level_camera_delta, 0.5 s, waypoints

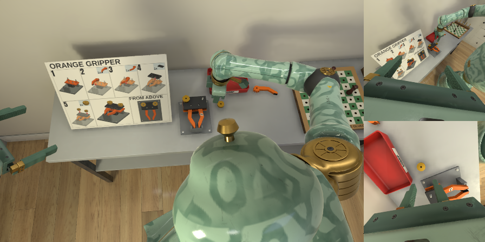R 130 892 476, 0 100 1, -11 1 -99, 42. L -329 527 194, 55 57 60, 67 13 -73, 110. Base. Camera 993, -1 93 38, 100 1 0

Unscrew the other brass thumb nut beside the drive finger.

R445488497499604500500 L500500500 B500500500
